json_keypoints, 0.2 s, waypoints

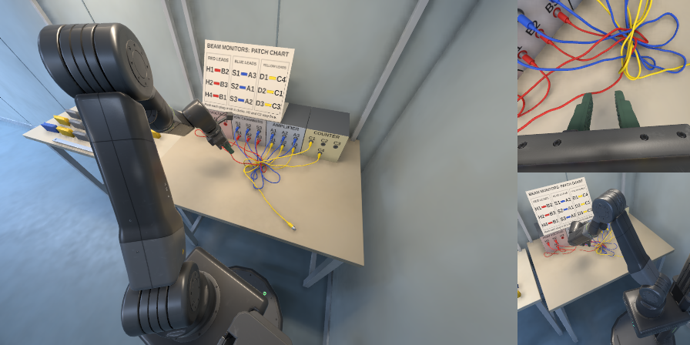R 309 -507 976, -22 -35 -91, -85 53 0, 30. Base. Head -57 50. Camera -127 -67 1531, 35 -54 -77, -84 -54 0
{"arm": {"points": [335.4, -465.2, 1085.4, 330.6, -520.8, 976.2, 287.9, -494.1, 976.1]}, "base": [0.0, 0.0, 0.000], "head": [-1.002, 0.873]}

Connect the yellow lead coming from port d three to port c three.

{"arm": {"points": [288.6, -458.5, 1075.0, 272.4, -512.4, 966.1, 235.6, -478.1, 966.2]}, "base": [0.1, -0.2, -0.001]}
